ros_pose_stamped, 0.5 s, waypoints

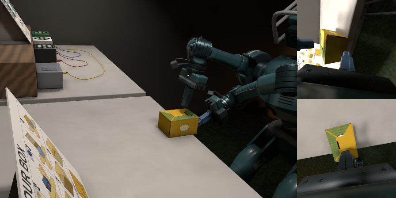R 529 -43 106, 17 0 -98, 2 -100 0, 0. L 465 -33 17, 85 0 -53, -53 -1 -85, 0. Base. Camera 1059 760 474, -40 -85 -36, -92 39 9
right_pose: {position: {x: 0.5290, y: -0.0427, z: 0.1062}, orientation: {x: 0.996, y: 0.010, z: 0.087, w: 0.001}}
right_gripper: {position: 0.0000}
left_pose: {position: {x: 0.4649, y: -0.0335, z: 0.0174}, orientation: {x: -0.621, y: 0.616, z: -0.343, w: 0.343}}
left_gripper: {position: 0.0000}
base: {forward: 0.0000, left: 0.0000, turn_left: 0.000}

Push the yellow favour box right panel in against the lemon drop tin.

right_pose: {position: {x: 0.5387, y: -0.0818, z: 0.1336}, orientation: {x: 1.000, y: 0.005, z: 0.014, w: 0.000}}
right_gripper: {position: 0.0413}
left_pose: {position: {x: 0.4650, y: -0.0337, z: 0.0172}, orientation: {x: -0.621, y: 0.616, z: -0.343, w: 0.343}}
left_gripper: {position: 0.0001}
base: {forward: 0.0001, left: 0.0000, turn_left: 0.000}
